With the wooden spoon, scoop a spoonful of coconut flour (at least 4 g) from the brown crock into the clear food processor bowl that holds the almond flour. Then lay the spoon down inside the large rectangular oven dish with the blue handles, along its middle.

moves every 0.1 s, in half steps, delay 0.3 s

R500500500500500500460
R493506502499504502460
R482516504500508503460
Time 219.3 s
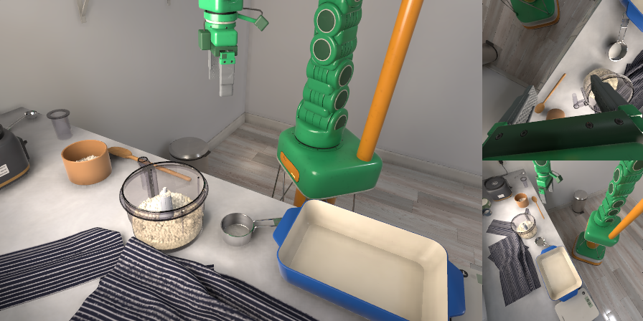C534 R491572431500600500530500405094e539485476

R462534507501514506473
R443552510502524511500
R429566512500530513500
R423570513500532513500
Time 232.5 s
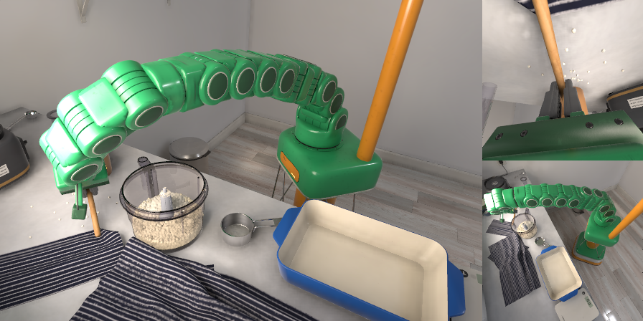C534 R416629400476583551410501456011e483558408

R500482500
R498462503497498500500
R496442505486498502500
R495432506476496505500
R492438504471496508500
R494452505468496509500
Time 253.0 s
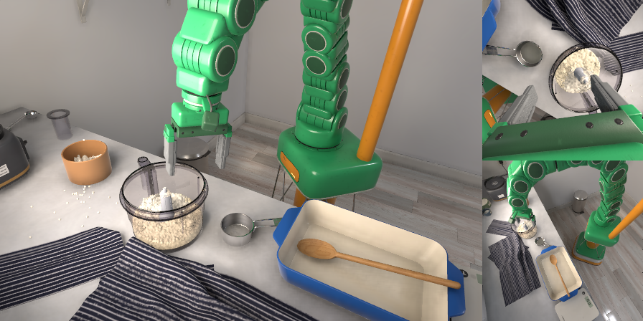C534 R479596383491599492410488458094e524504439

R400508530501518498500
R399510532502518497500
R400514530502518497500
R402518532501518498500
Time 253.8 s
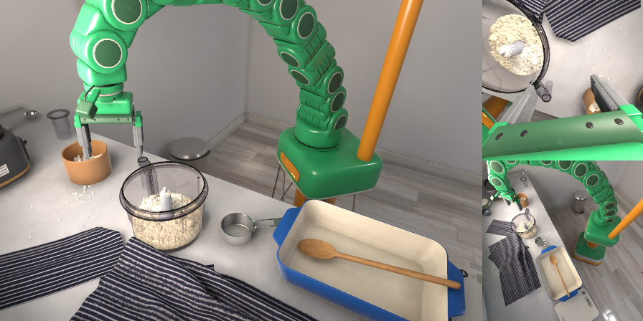C534 R433599397496600497401496484094e488519441

R424560521501516498500
R441574516501512498500
R458582509502510501500
R479572502
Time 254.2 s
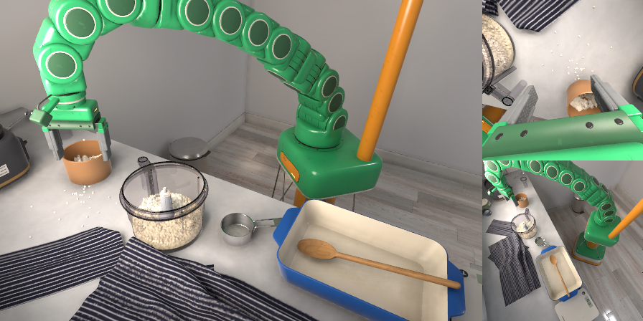C534 R413608404499600499400499497094e471534441

R492550497
R500524497
R501508498
hold
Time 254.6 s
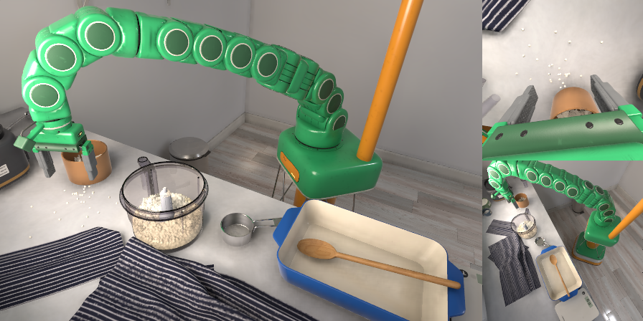C534 R403624407500600501400500504094e462548440

hold
hold
hold
hold
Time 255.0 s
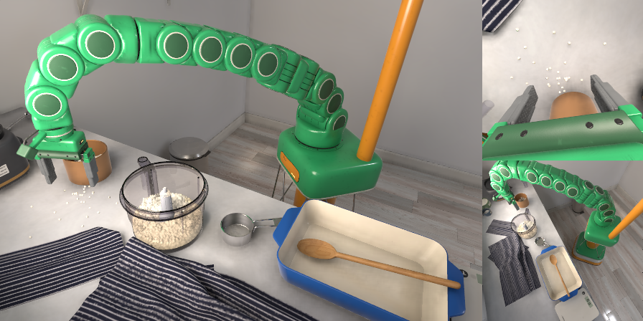C534 R403627407500600500400500504094e462549440

R500498500
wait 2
R500522500498500499500
R499544502
R500544500
R498534499
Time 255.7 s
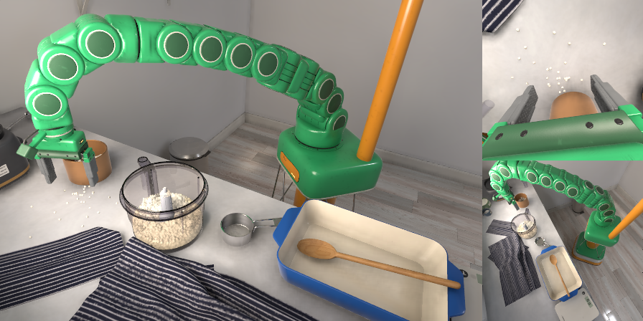C534 R403628407500600500400500504094e462549440

R500520500
hold
hold
hold
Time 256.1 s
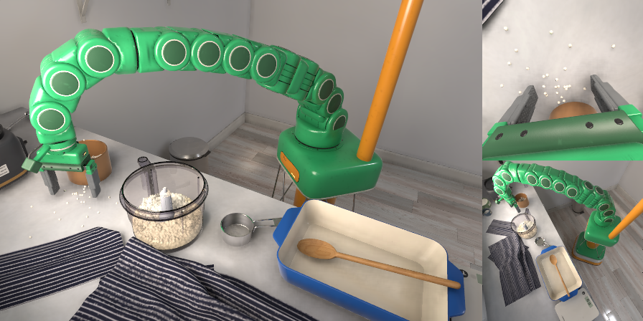C534 R403637407500600500400500504094e460553440

R502502501
R503506500
R501510498503500500500
R500510500
R500510500500500500500
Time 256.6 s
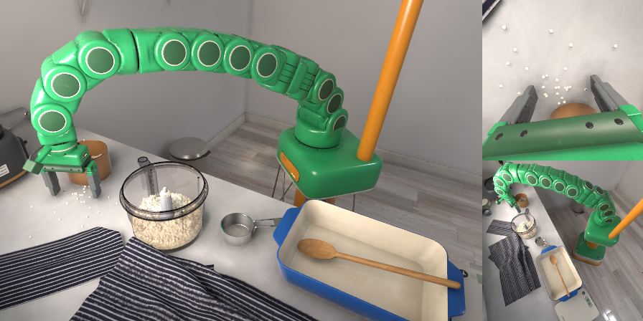C534 R403637407500600500400500504094e460553440

R500500500500500500500
hold
R499500502
hold
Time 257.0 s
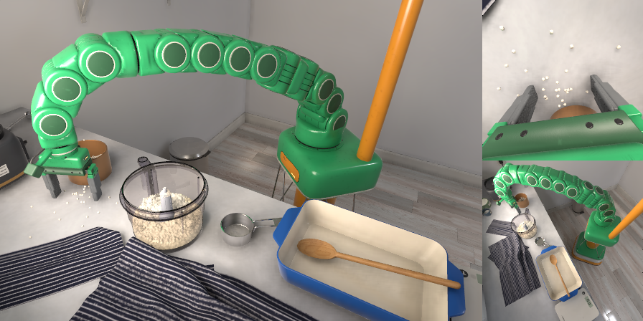C534 R403639406500600500400500504093e461554439

hold
hold
R502500501500500500460
R502500501500502500460
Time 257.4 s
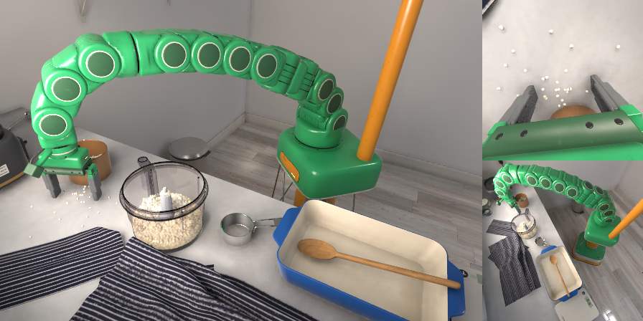C534 R403639407500600501400500504094e460554439

R502500501500502500460
R500500500498500499460
R497500500498500499460
R500500500500500500460
R501500498501500498473
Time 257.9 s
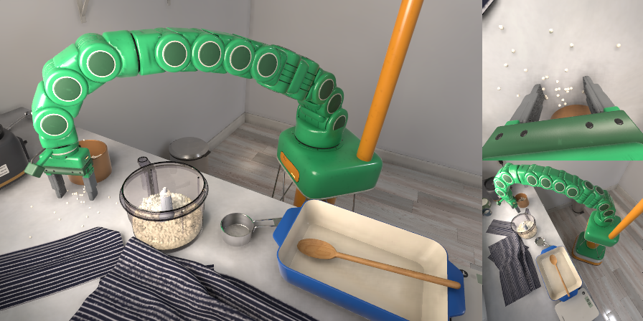C534 R403639407500600501400500505063e461553439

hold
hold
R502500501
hold
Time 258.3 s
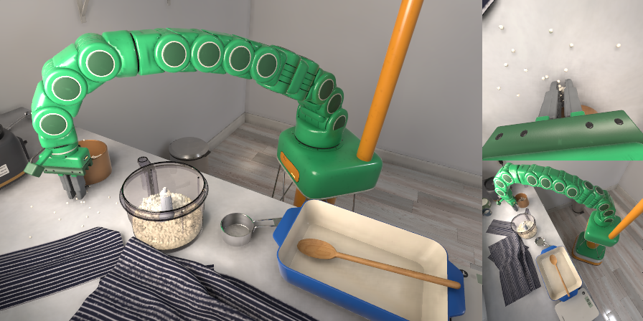C534 R403639407501600500400501505005e460554439

hold
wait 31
R502488501
R502472501
R502448501
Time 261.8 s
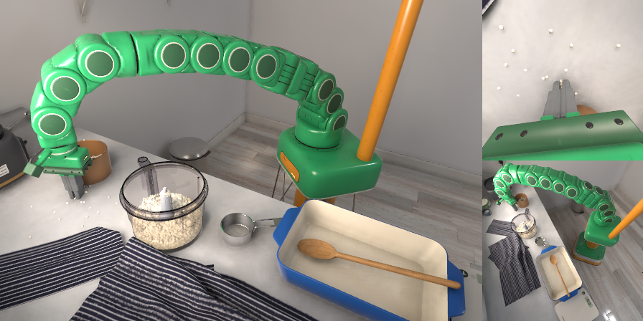C534 R403639407501600500400501505003e460554439

R502430501
R502420504
R503420510
R499438532
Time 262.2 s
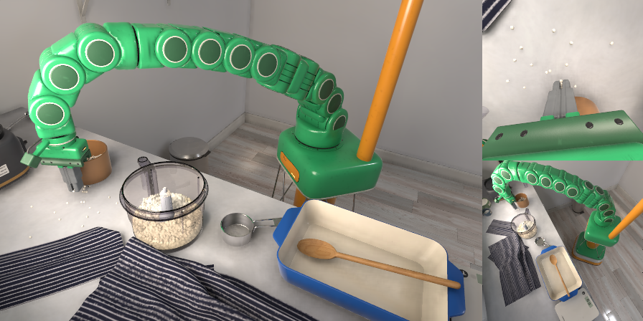C534 R404631407501600500400501505003e461551440

R495462556500500500500
R493486570
R495502571
R494502555
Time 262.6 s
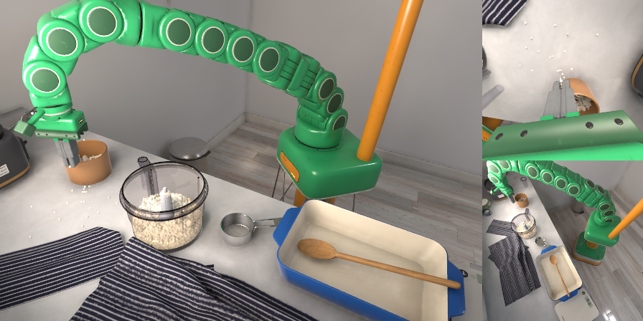C534 R404616412500600500400500505003e463543443

R498502533
R500500517
hold
hold
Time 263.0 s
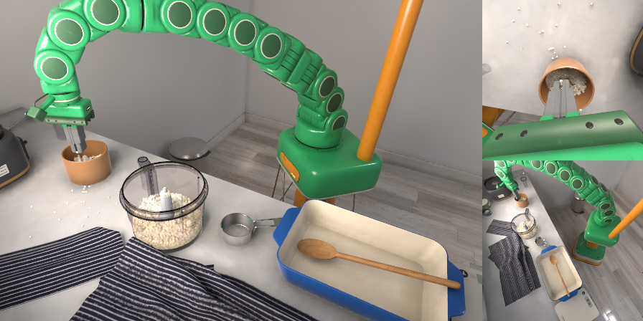C534 R402615425500600500400500505003e463537453

hold
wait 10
R500500500500500500520
hold
hold
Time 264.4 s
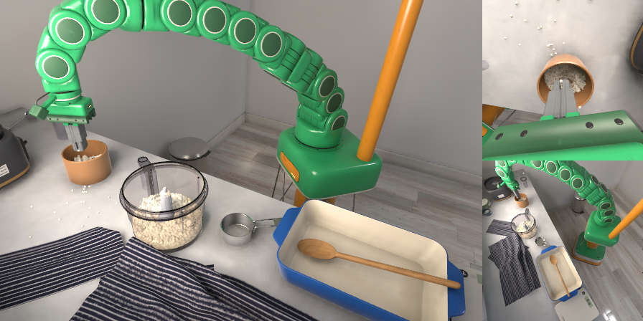C534 R402616427500600500400500505003e463536455

hold
R500498493500496500514
R500498480500490500500
R500498460500482500540
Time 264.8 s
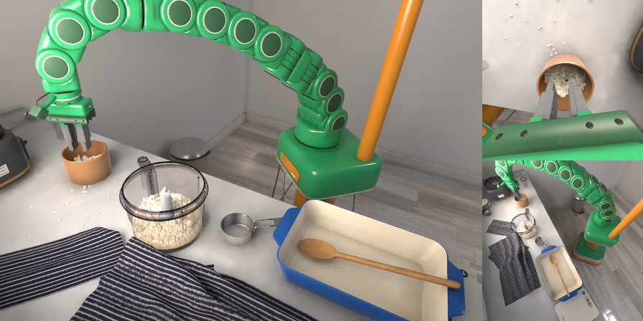C534 R402616427500600500400500505023e463536455

R501498436500474500540
R501510428499466502540
R502538444499462502528
R503568470500468500500
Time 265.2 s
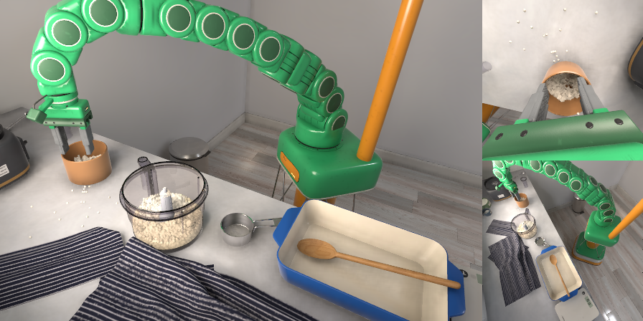C534 R402615420501600500400501495059e463538451

R502584487500482500500
R499578494
R500558500
R500538500
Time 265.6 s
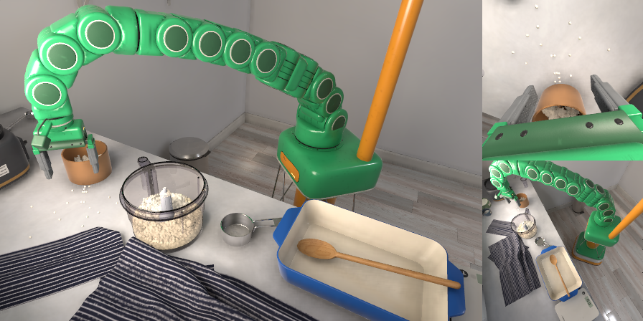C534 R403626410500600501404501471094e461546443

R502520501
R500510500
hold
hold
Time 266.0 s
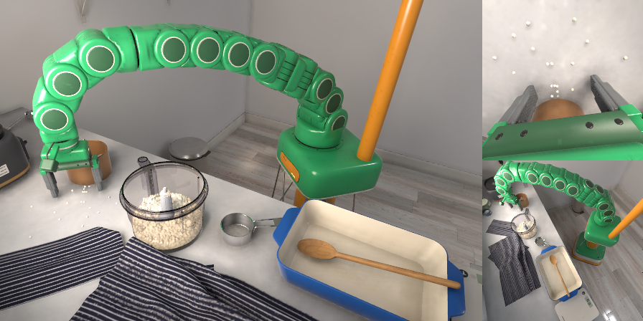C534 R403638410500600501405501470094e460552442

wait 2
R500500500500498500460
R500500500500498500460
R500500500500500500460
R500500500500500500460
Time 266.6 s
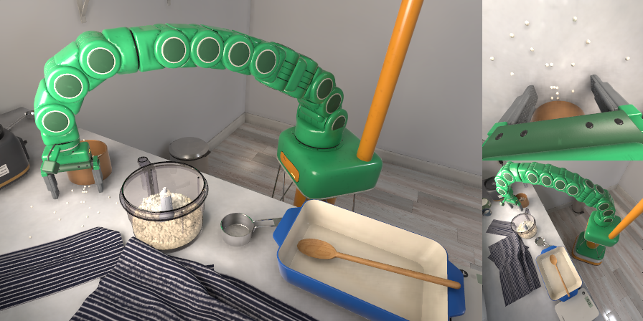C534 R403639410500600500405500470094e460552442

R500500500500500500460
R500500500500500500460
hold
hold
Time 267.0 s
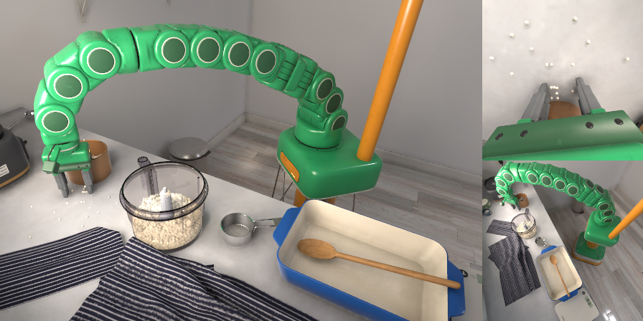C534 R403639410500600500405500469040e460552442

hold
hold
R500494500
R500484500
R500466500
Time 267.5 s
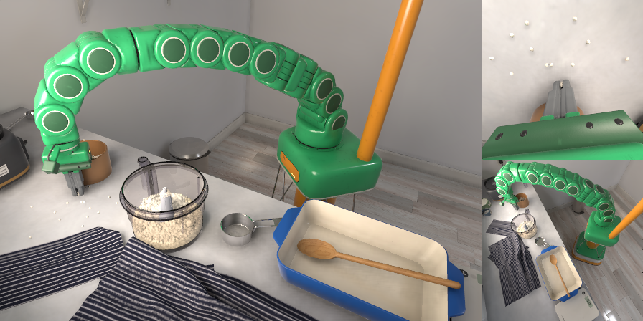C534 R403639410500600500405500469004e460552442

R500444500
R502428501
R502424501
R500432513
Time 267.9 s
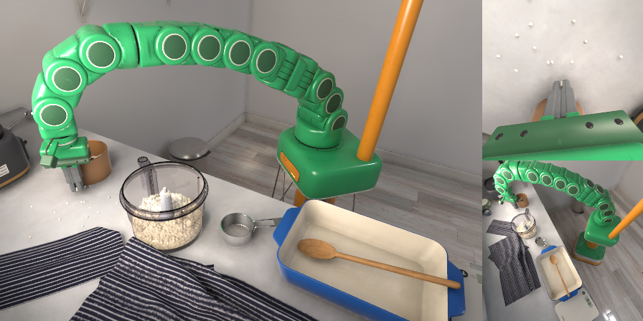C534 R403633410500600500405500469003e460550442

R499448534
R497468555
R498490566
R499500562
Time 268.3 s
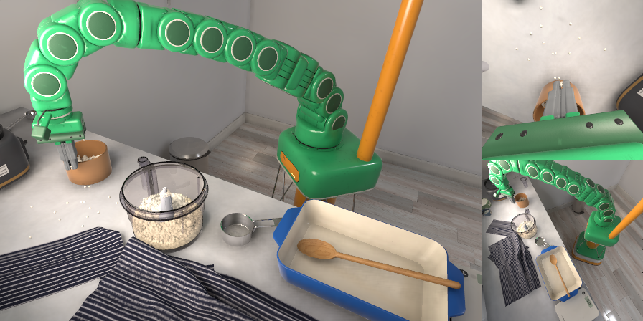C534 R403617412499600500405499469003e462543444

R499504544
R498504526
R500502513
hold
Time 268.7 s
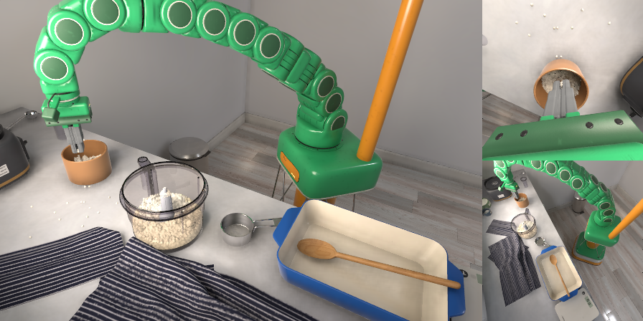C534 R402615425499600500405499469003e463536453

hold
hold
hold
R500500500500500500520
hold
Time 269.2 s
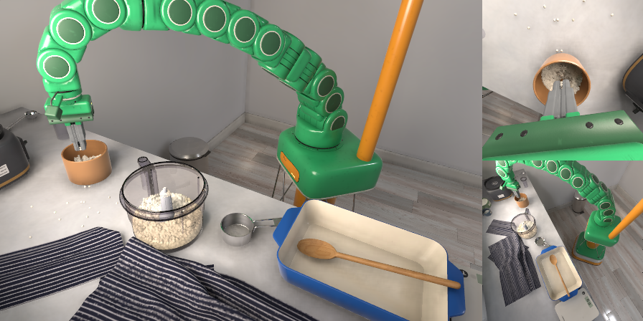C534 R402616427500600500405500469003e463535456

hold
hold
R502500497500502500514
R503498490500508500500
R506498479500514500540
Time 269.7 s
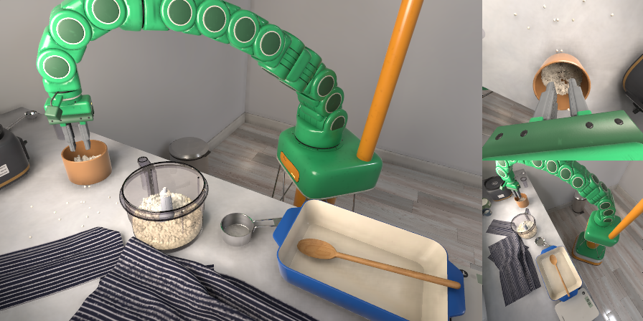C534 R402616427500600500405500469023e463535456

R511498468500526500540
R515498459500534500540
R516498455500536500528
R515498454500536500500
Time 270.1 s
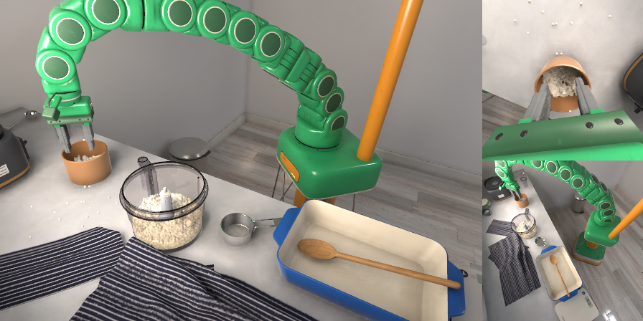C534 R403615425500600500403500475052e463536454

R513498455500536500500
R516498452499536502500
R516498455499536502500
R517498453500536500500
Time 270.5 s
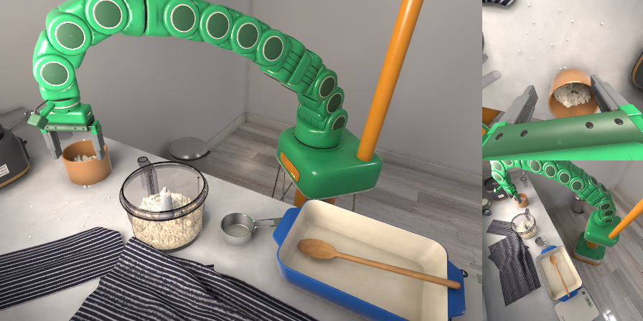C534 R406615415500600500400500502094e465537447

R515500454500536500500
R515504454500536500500
R514512458500536500500
R515526464500536500500
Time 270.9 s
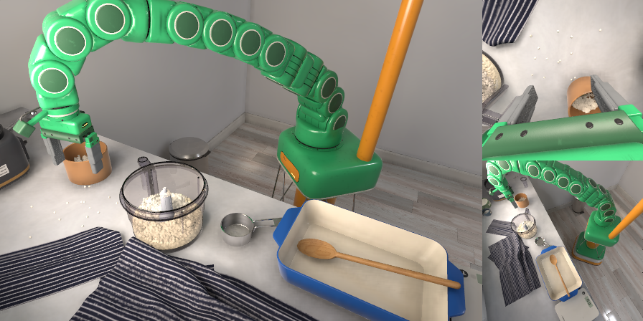C534 R410615405500600500404500529094e468540440

R510538480500536500500
R505550494500532500500
R500568500500520500500
R498574499499508502500
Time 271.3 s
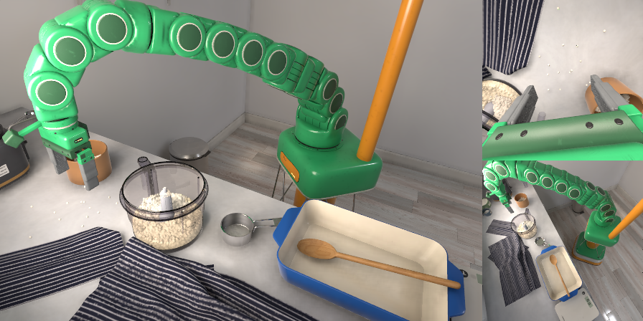C534 R413618396500600500416500555094e469544433

R500560500
R500540500
R500522500
R500512500
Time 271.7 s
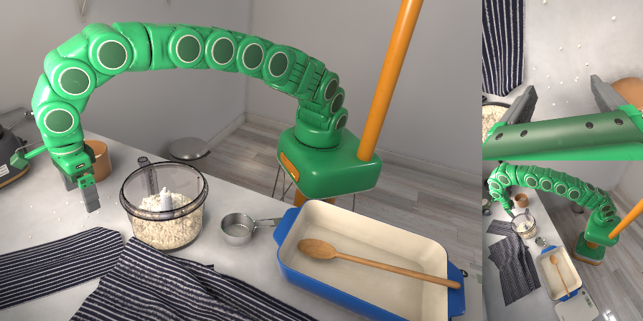C534 R413632395500600500426500568094e469549431

hold
hold
hold
R500500500500500500460
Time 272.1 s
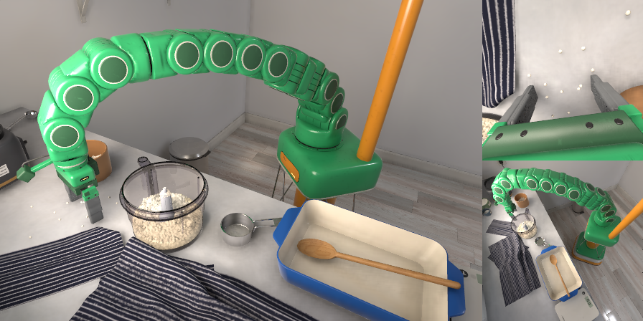C534 R413639395500600500426500568094e468552431

R500500500500500500460
R500500500500500500460
R500500500500500500460
R500500500500500500460
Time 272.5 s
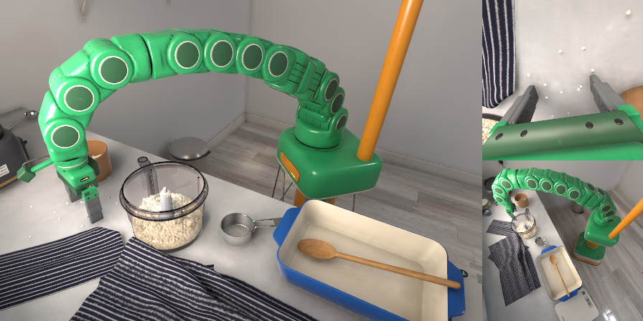C534 R413639395500600500426500568084e468552431

R500500500500500500466
hold
hold
hold
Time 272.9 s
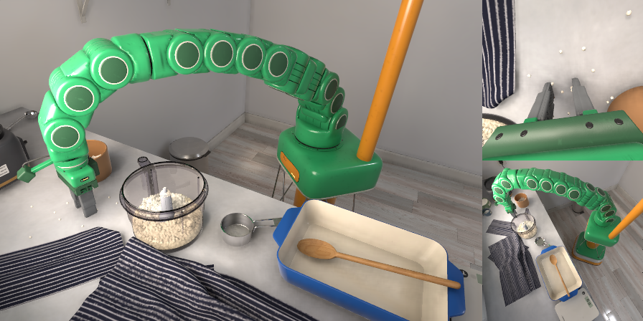C534 R413639395500600500426500567027e468552431

hold
R500492500500498500500
R500480500500496500500
R500458500500492500500
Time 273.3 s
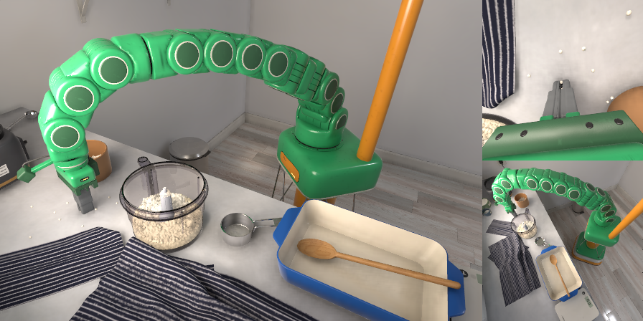C534 R413639395500600500426500568004e468552431

R499434502500486500500
R499418504500480500500
R497418510501480498500
R490432530501480498500
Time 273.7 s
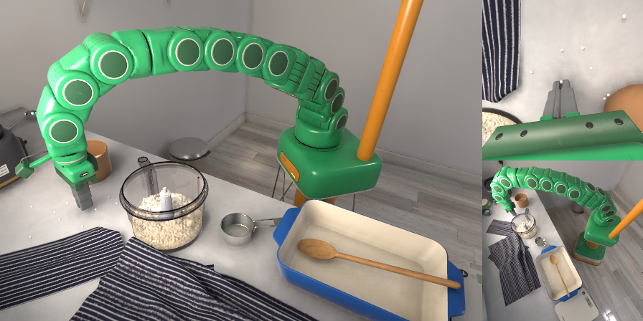C534 R413634395500600500424500565004e469550432

R481460558500480500500
R477484580501478498500
R473496587501478498500
R471500586500480500500
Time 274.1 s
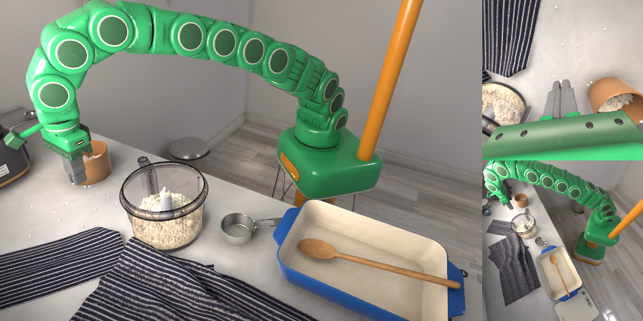C534 R412617398499600500415500553004e469542435

R475504581500482500500
R480504567501484498500
R486502549501488498500
R494502525500494500520
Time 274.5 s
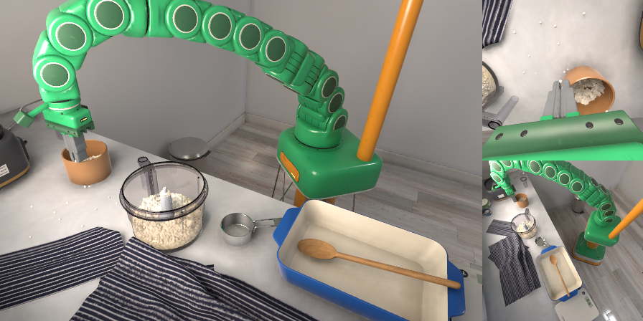C534 R406615416499600500408500538004e466537448

R497500510500498500500
hold
R500500500
hold
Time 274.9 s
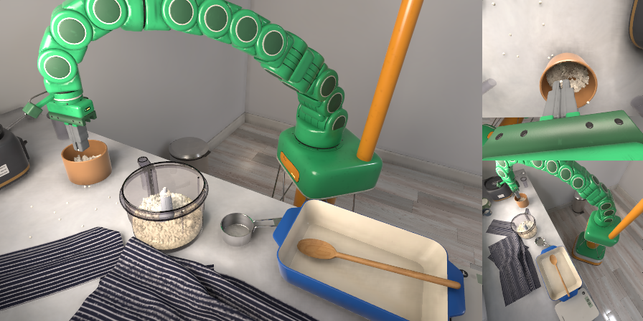C534 R403616427500600500405500530008e464535455

hold
hold
R503482500500500500540
R505460496500500500540
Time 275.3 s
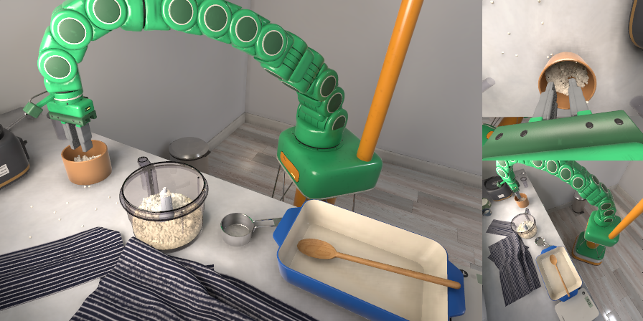C534 R403616427500600500405500530024e464536455

R510440493500500500540
R515426486500500500540
R523422480500500500533
R532430477
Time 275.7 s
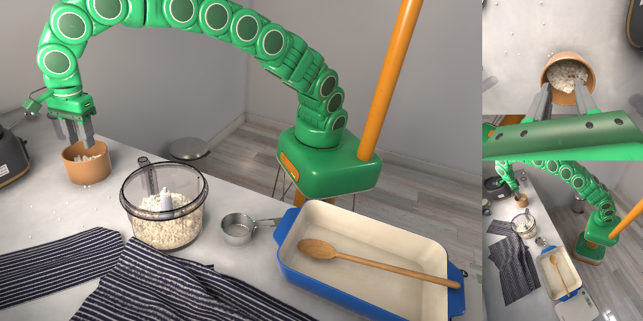C534 R403612427500600500405500530047e465534455

R528444479
R521462486
R513480492
hold
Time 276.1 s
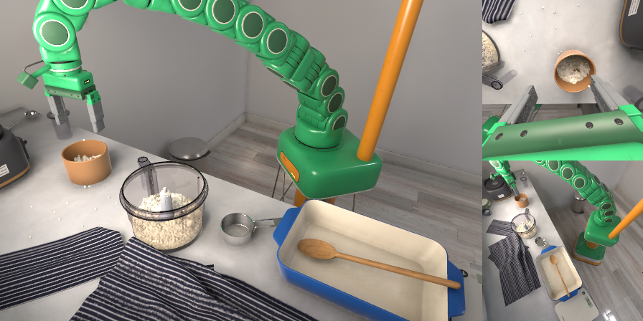C534 R408596423500600500404500530094e469527453

hold
hold
hold
hold
